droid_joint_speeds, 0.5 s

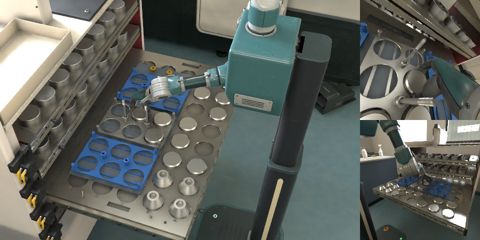R joints 4 22 -26 86 -12 -58 62, 497 -206 44, 2 0 -100, 89 -45 2, 69, tips 15 5 125, 24 89 126, 6 88 125, -10 43 56, -22 42 51. Torso joints 813. Base. Camera -23 999 1394, 19 -66 -73, -96 -29 1

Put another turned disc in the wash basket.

[0.01, 0.00, 0.00, -0.01, 0.00, 0.01, 0.00, 0.12, -0.002, -0.056, 0.003, 0.003, 0.037, 0.000, 0.000, 0.038, 0.003, 0.001, -0.003, 0.005, -0.001, -0.002, 0.001, 0.000, 0.000, 0.000, 0.000]
